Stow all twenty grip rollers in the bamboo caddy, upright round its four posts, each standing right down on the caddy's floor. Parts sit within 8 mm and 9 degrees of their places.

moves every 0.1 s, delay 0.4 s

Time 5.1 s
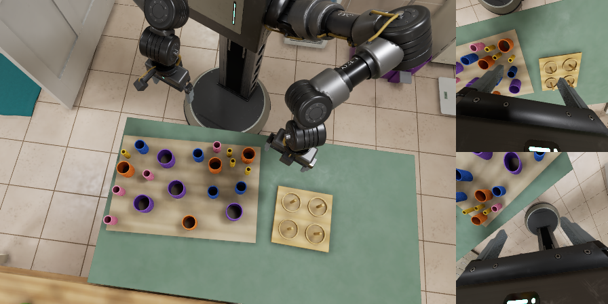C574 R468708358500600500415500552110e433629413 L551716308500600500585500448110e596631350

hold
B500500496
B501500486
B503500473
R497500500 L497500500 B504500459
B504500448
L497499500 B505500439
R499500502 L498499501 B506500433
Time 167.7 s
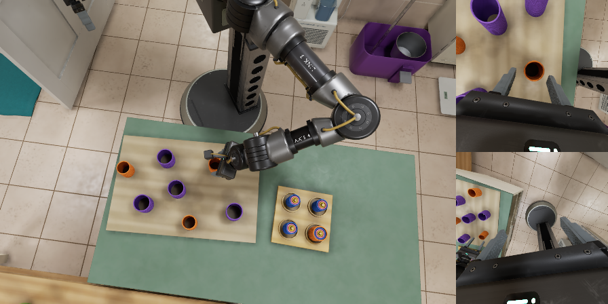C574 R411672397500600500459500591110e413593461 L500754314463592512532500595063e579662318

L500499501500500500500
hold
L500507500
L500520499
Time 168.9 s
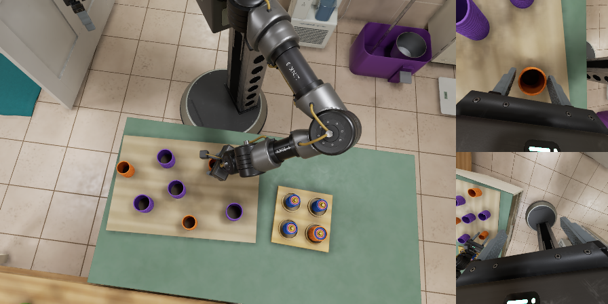C574 R411672397500600500459500591110e413593461 L497766315465592517543500590063e567660309

hold
hold
hold
hold
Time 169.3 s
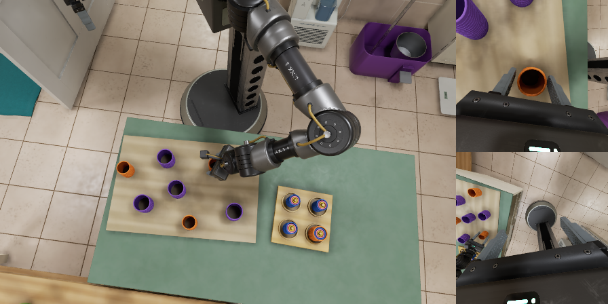C574 R412672397500600500459500591110e413593461 L497767316465592517543500590063e567660309

hold
hold
L500491500
L500481500e510494505
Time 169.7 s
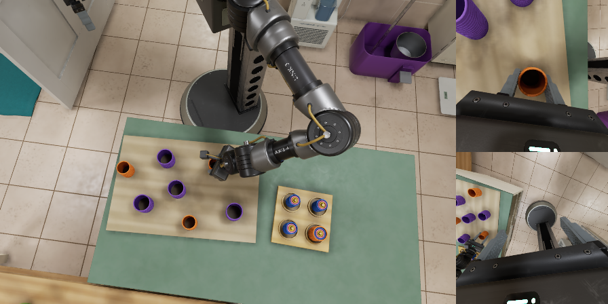C574 R411672397500600500459500591110e413593461 L497767316465592517543500590047e567660309

L500473501
L501468501
L502465499500496500500
L506465497500490500500
L515470493500485500500
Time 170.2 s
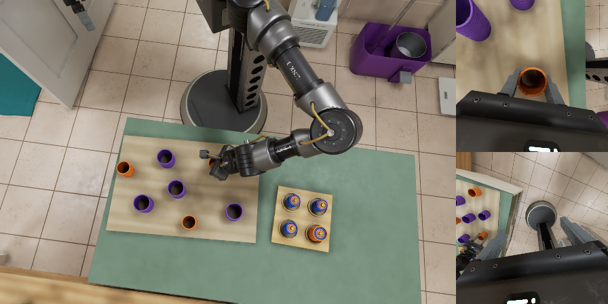C574 R411672397500600500459500591110e413593461 L497763315465592517543500590047e569659310

L525477489500482500500e532496528
L532486487500480500500e532497531
L534493486500480500500e529497530
L536498485500480500500e527496530
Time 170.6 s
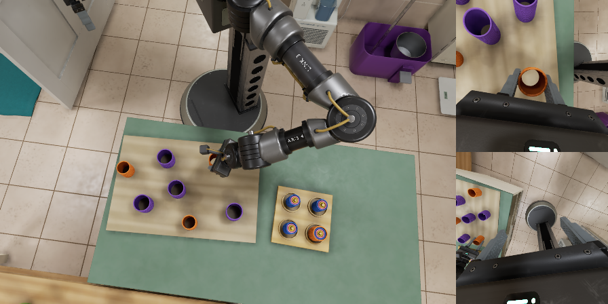C574 R411672397500600500459500591110e414593461 L498750315464592514537500593047e577656315

L536500485500480500500e524498530
L536501485500480500500e521500529
L536500485500480500500
L537500485500480500500
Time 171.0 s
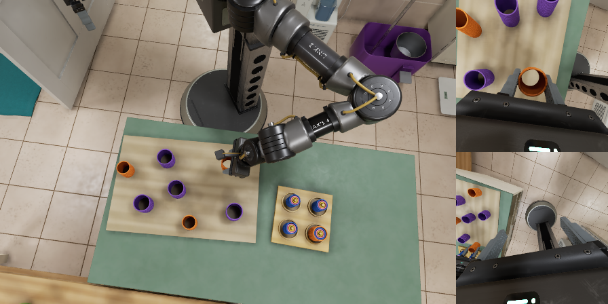C574 R412672397500600500459500591110e413593461 L510743310461592504511500599047e590655327

L537501485500480500500
L537501485500480500500
L537500485500480499500
L537500485500480499500e510503520
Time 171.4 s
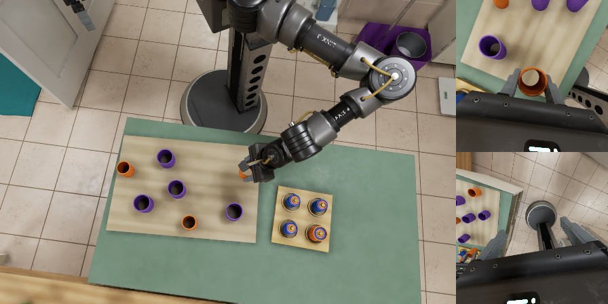C574 R411672397500600500459500591110e413593461 L525743303461592493483500598047e599654339

L537500485499480500500e509503520
L538501485499480500500e508502518
L538500486500480500500e506502515
L537500486500480500500
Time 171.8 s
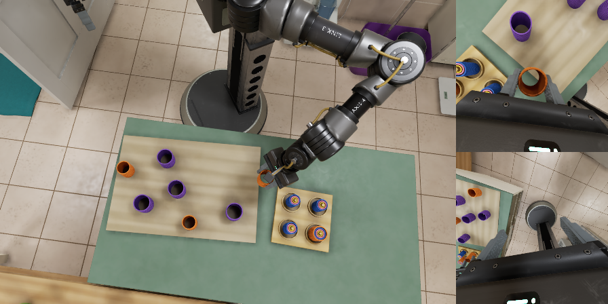C574 R411672397500600500459500591110e413593461 L540743297465592483455499589047e604653348

L537500486500480499500
L537500485500480499500
L538500485500480500500
L538500486500480500500
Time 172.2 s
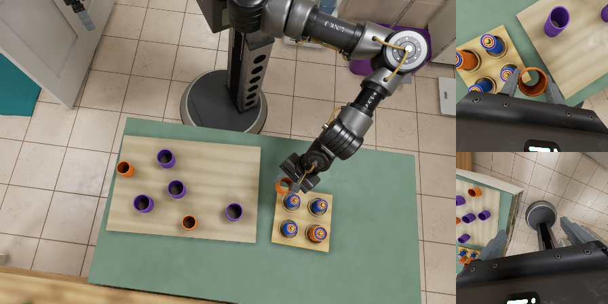C574 R411672397500600500459500591110e414593461 L556743290471592474432500573047e607654356

L537501487500480499500
L534501488499480499500e502507502
L530500489499480499500
L524500492500483500500
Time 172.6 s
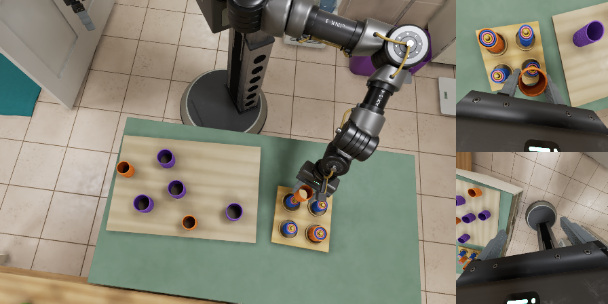C574 R411672397500600500459500591110e414593461 L571743284480592467414499551047e609654359

L517500494500487500500
L508499497500493500500
hold
hold
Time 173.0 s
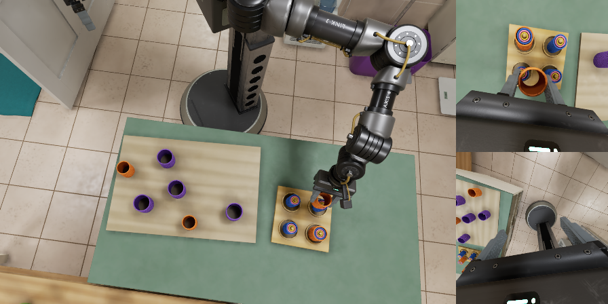C574 R411672397500600500459500591110e413593461 L585744279490592462403500524047e609656360

L500500501
hold
hold
L499508500
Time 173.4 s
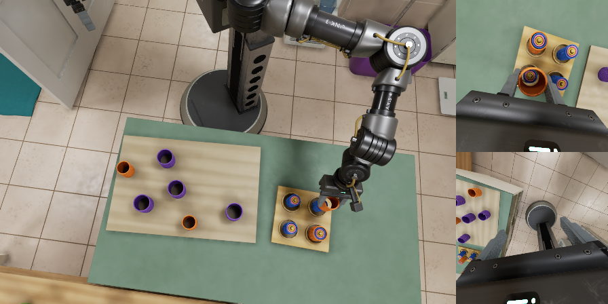C574 R411672397500600500459500591110e413593461 L590744277495592462401500512047e609656359

L499516500
L499519500
L499516500
L500516500
L500520500
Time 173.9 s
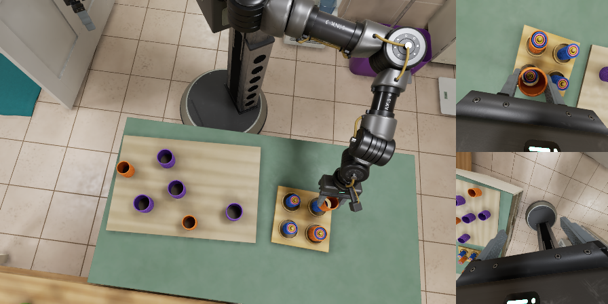C574 R411672397500600500459500591110e413593461 L590746278495592462401500513047e609657359

L500526501e497522497
L500529500
L500524500
L500516500
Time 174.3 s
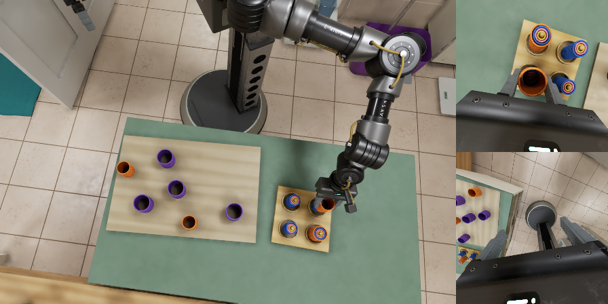C574 R411672397500600500459500591110e413593461 L590753277495592462401500513047e608661358

hold
L500502501
hold
hold
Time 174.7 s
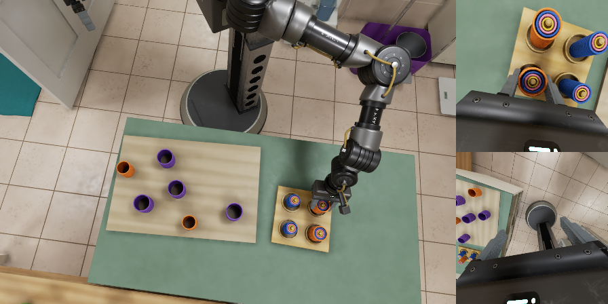C574 R412672397500600500459500591110e413593461 L590764277495592462401500513047e607670357

hold
L500500500500499500514
L500500500500499500512
L500500500500500500500
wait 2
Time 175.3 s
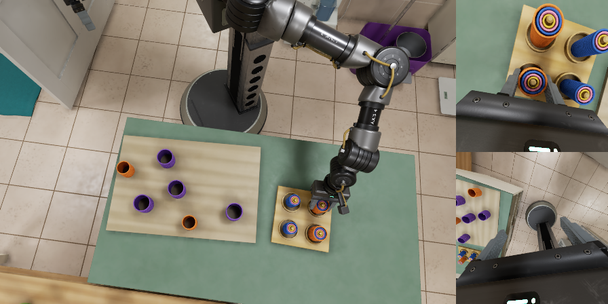C574 R411672397500600500459500591110e413593461 L590765277495592461401500513047e607671357

hold
L500486500
L499472500
L494462500
L485459499500501500505e502477500
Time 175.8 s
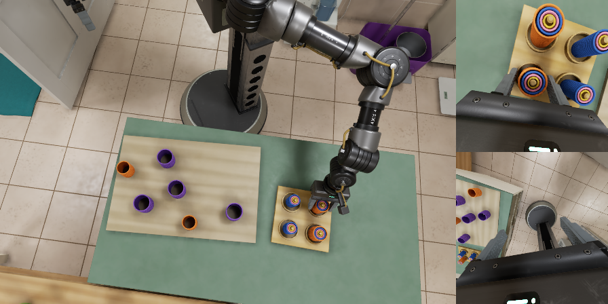C574 R411672397500600500459500591110e413593461 L590765277495592461401500512059e607671357

L468469496500504500500
L452484493500509500500
L441496491500514500500
L439500491500517500500e487503472
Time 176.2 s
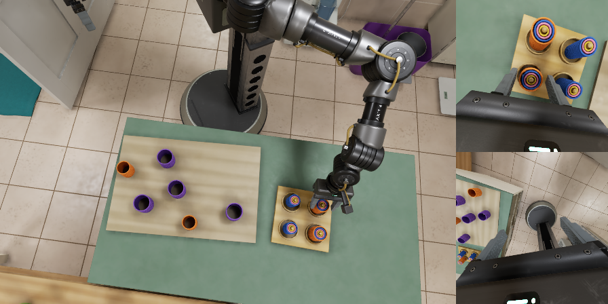C574 R412672397500600500459500591110e413593461 L589756277495592461401500512059e608664357

L440502492500518500500e485506471
L440501493500519500500e482504468
L441500494501519500500e479502466
L440500493501519501500
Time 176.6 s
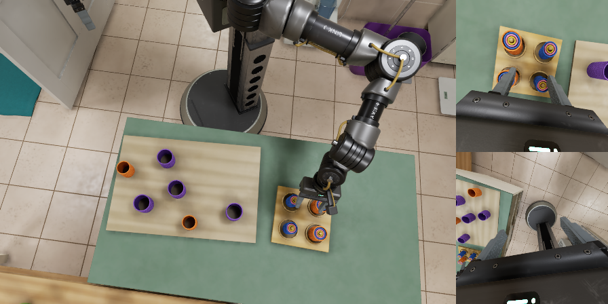C574 R411672397500600500459500591110e413593461 L571747275491592462403500524064e605659351

L440501492500518501500
L441502493500518500500e470501464
L441501494500519500500e469502466
L440500493500519500500e466500466
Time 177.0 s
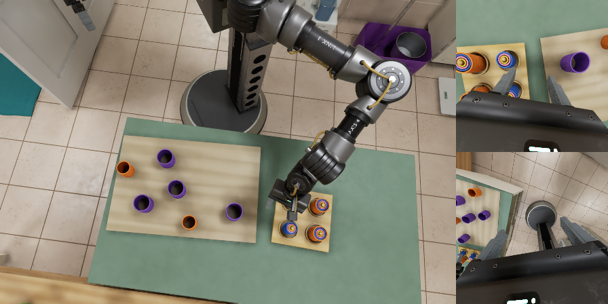C574 R412672397500600500459500591110e413593461 L547748272482592466412501548064e598661338

L441500493500518500500e461498466
L441501494500518500500e458497467
L441504494500519501500e456498470
L443508494500519501500
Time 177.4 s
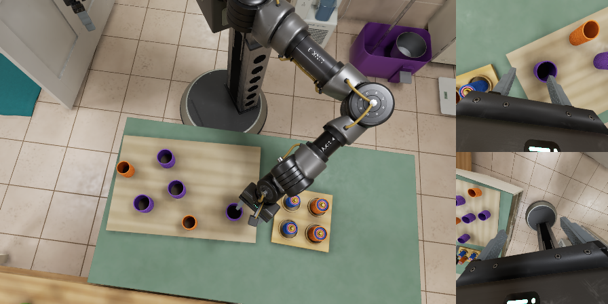C574 R411672397500600500459500591110e413593461 L522748269473592472428500570064e586661323

L448510494500519500500
L456513496500518500500
L467511497499515501500
L478508499499512500500
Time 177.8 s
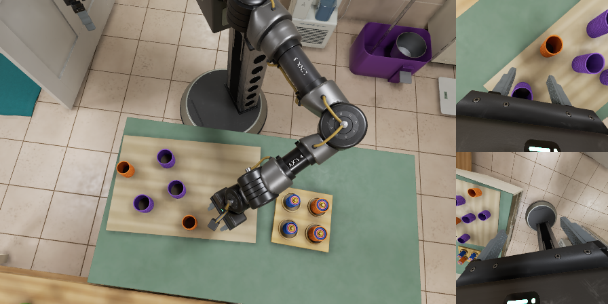C574 R411672397500600500459500591110e413593461 L498749267467592481449500586064e569660310

L489503500500507500500
hold
L500500500
hold
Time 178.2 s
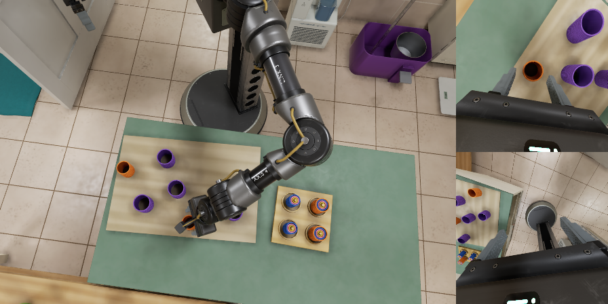C574 R411672397500600500459500591110e413593461 L479754264463592490472500596064e550659301

hold
L500513500
L501526500
L501530501
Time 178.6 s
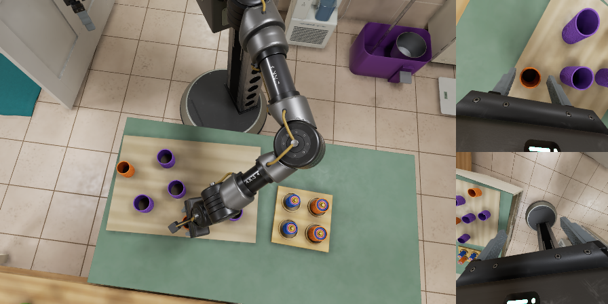C574 R411672397500600500459500591110e413593461 L476755264462592492478500598064e547659300

L501524500
L500514500
hold
hold
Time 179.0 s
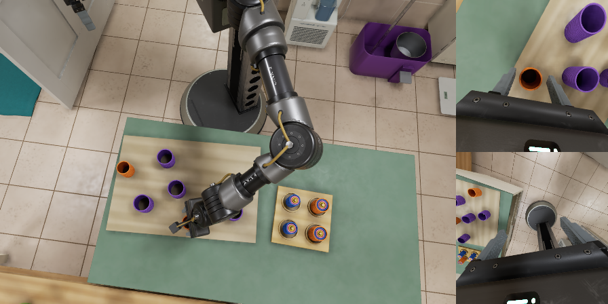C574 R411672397500600500459500591110e413593461 L476760264462592492478499598064e544660299

L501499501500500500474
hold
hold
hold
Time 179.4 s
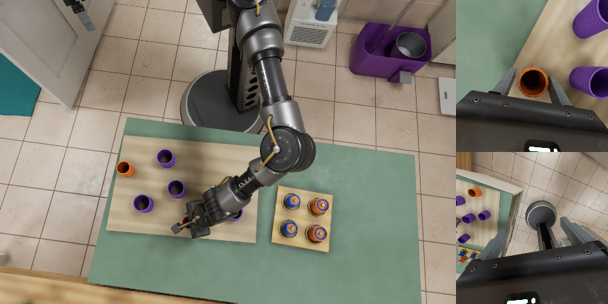C574 R411672397500600500459500591110e413593461 L476767264462592492478500598064e541662299

hold
hold
L500486501
L500472501500499500500
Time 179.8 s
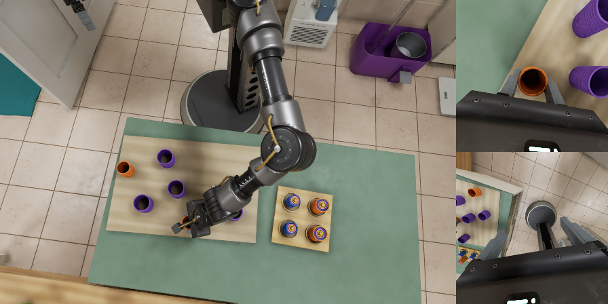C574 R411672397500600500459500591110e413593461 L476767264462592492478500598047e541662299

L501459500500496500500
L505453499500492500500
L521457498500488500500
L538466497500485500500
L552481497500483500500e546505522
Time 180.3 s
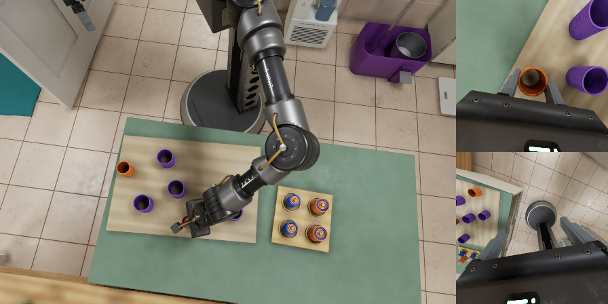C574 R411672397500600500459500591110e413593461 L476762264462592492478500597047e544661299

L558493496500483500500e544508524
L560499496500483500500e541510526
L560500496500483500500
L559501497500483500500
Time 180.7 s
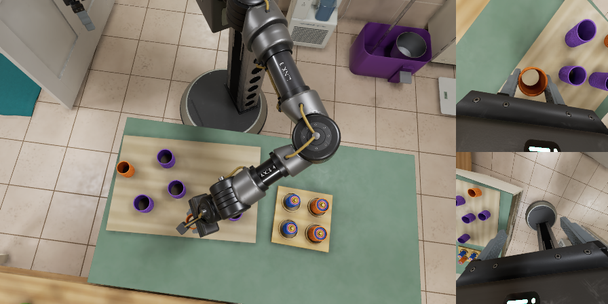C574 R411672397500600500459500591110e413593461 L484745264464592485463500593047e558659304

L560502497500483499500
L560501498500483499500e529503527
L560500497500483500500e527506528
L560501497500483500500e524505527
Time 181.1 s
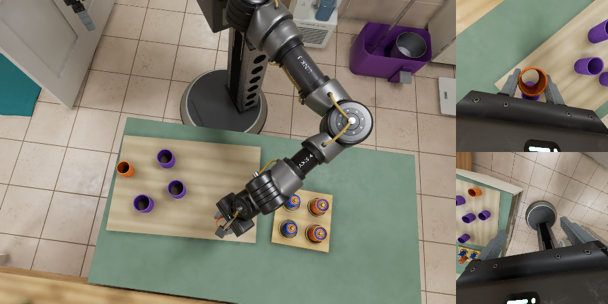C574 R412672397500600500459500591110e413592461 L508743262468592477442500581047e576662315

L559501497500483500500e519501522
L555501498500483499500e516501520
L548500498500484499500
L536500498500486500500
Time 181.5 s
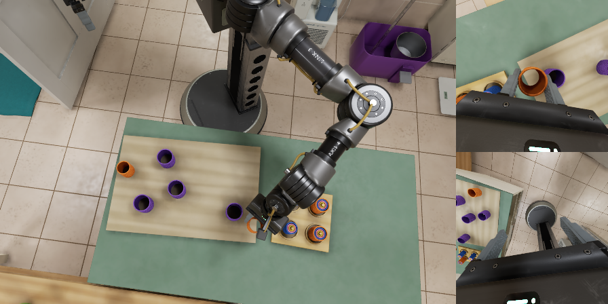C574 R411672397500600500459500591110e413593461 L533744260475592470424500565047e588663326

L525500498500489500500
L513500499
hold
L500500500500499500500
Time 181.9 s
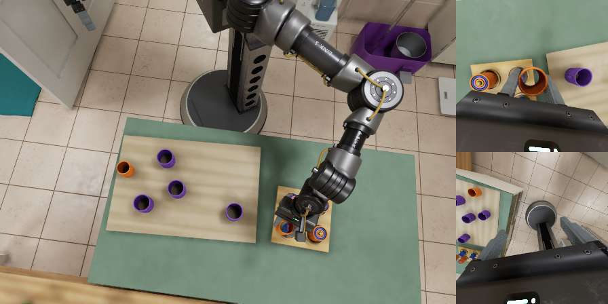C574 R412672397500600500459500591110e413593461 L555744259482592465411500545047e596664335

hold
hold
L499508501
L499516501
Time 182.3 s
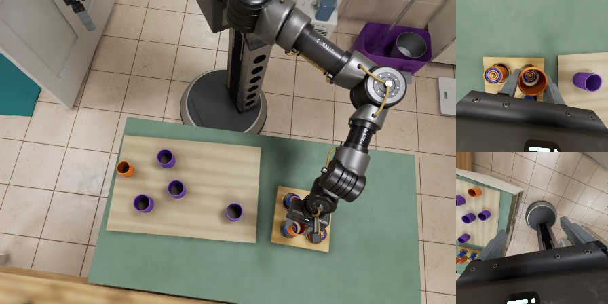C574 R411672397500600500459500591110e413593461 L562744258486592464407500536047e597664337

L499517500
L500515500
L500516500e498510499
L500520501e497512498
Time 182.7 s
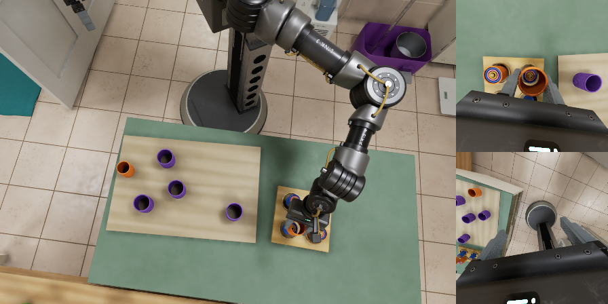C574 R411672397500600500459500591110e413593461 L562745258486592464406500535047e597664337

L500526501e496515498
L500529500e495517498
L500524500e496512498
L500516500e497507498
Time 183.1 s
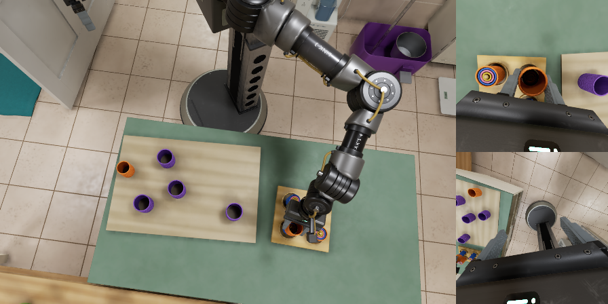C574 R411672397500600500459500591110e413593461 L562752258486592464406500535047e596667336

L500507500e499503500
hold
hold
hold
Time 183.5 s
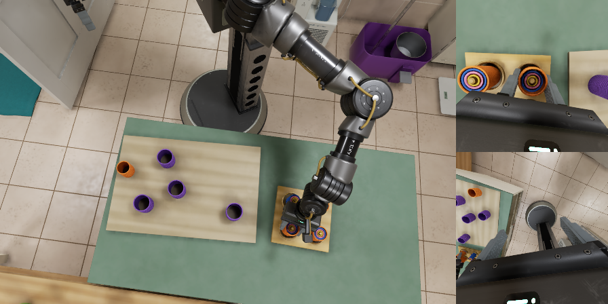C574 R411672397500600500459500591110e413593461 L562763258486592464406499535047e594673335

L500500500
L500500500500500500514
L500500500500500500512
hold
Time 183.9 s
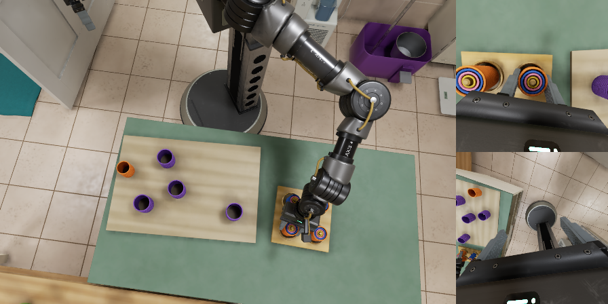C574 R411672397500600500459500591110e414593461 L562765258486592464406500535047e594674335

hold
hold
hold
hold
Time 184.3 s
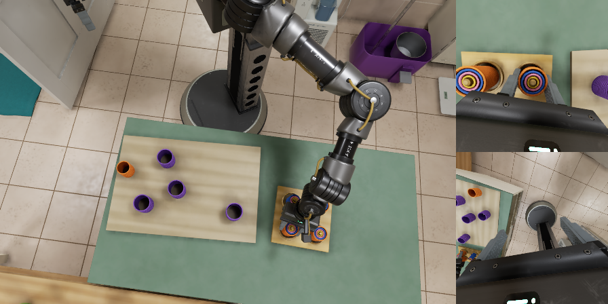C574 R411672397500600500459500591110e414593461 L562765258486592464406500535052e594674335

hold
L500487501
L499474501
L496462502e506483504
L489459504500501500505e505483503
L473468509500505500500e502487500
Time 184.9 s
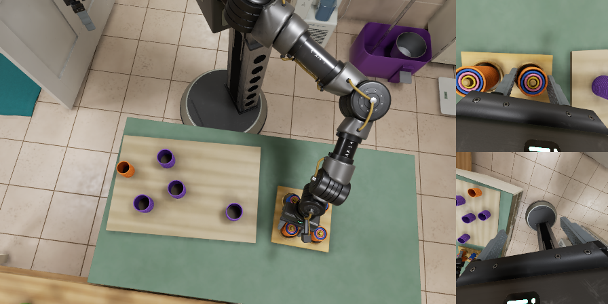C574 R411672397500600500459500591110e414593461 L562765258486592464406500535059e594674335

L458482515500510500500e497492494
L448493517500515500500e493498490
L445499518500518500500e490501487
L444501519500520500500e488499484
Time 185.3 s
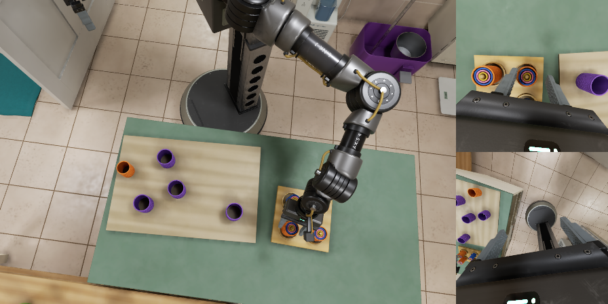C574 R412672397500600500459500591110e413593461 L559750259486592464407500536059e596668336

L446501519500520500500e485500482
L446501520501520500500
L446500520501520501500
L446501520500520500500
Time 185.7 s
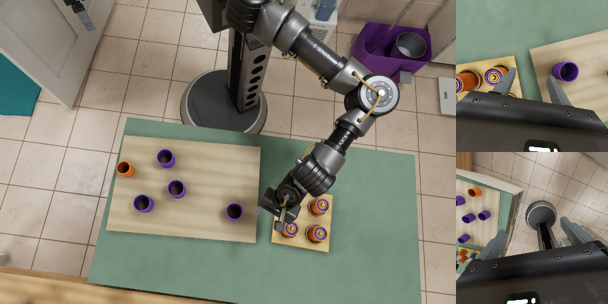C574 R411672397500600500459500591110e413593461 L538747266479592467417500555064e594666333

L446500519500520500500e474498475
L446500519500520500500e473497475
L447500519500520501500e469496475
L447500520501520501500e465493474
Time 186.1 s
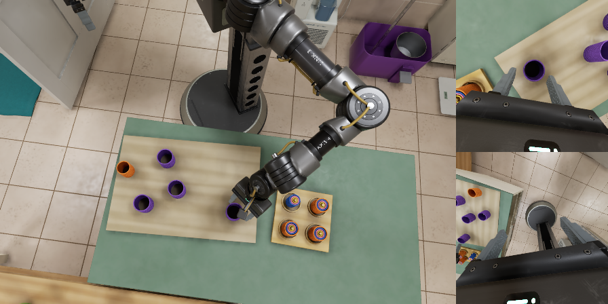C574 R411672397500600500459500591110e413593461 L516748275470592475436500577064e587665325

L446500520501519500500e460491473
L446500520500519500500
L447500520500520500500
L448501520500520500500
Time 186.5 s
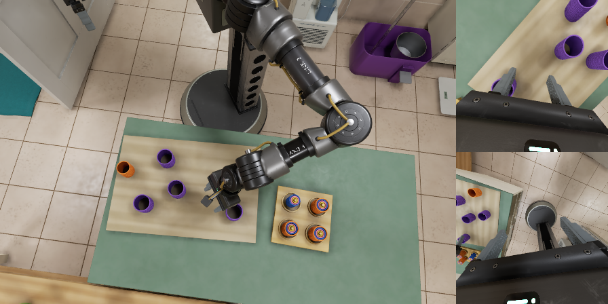C574 R411672397500600500459500591110e413593461 L494748283464592484460500592064e575663314

L448500520500520501500
L448500520500520501500
L448500520500520500500
L447500520500519500500e443491490
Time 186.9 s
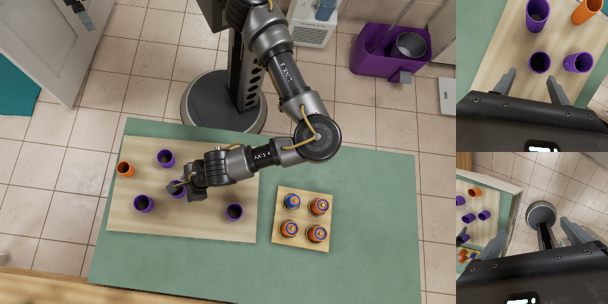C574 R411672397500600500459500591110e413593461 L472748291462592495487500599064e557660304

L447501520500519500500
L448504519500520500500
L450508519500520500500
L456511518500519501500
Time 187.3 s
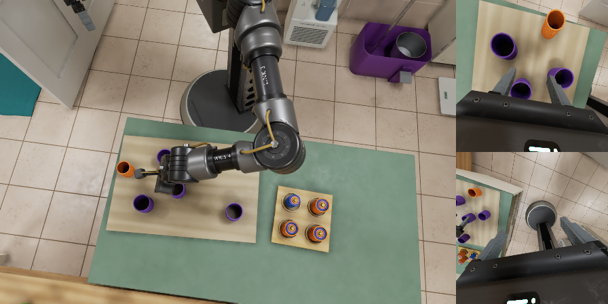C574 R412672397500600500459500591110e413593461 L450749299462592506516500599064e535657297

L462512515500519501500
L472510511500516500500
L481508508500513500500
L490504504
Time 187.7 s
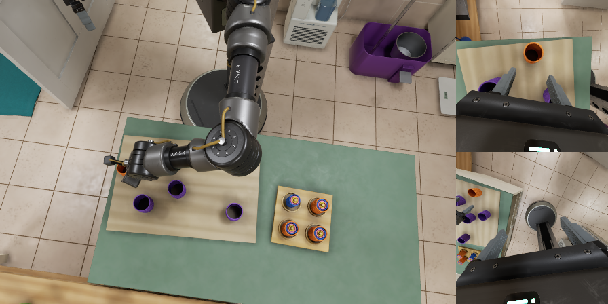C574 R411672397500600500459500591110e413593461 L429751307465592517543500590064e510655296

hold
L500500500500500500500
L501500500
hold
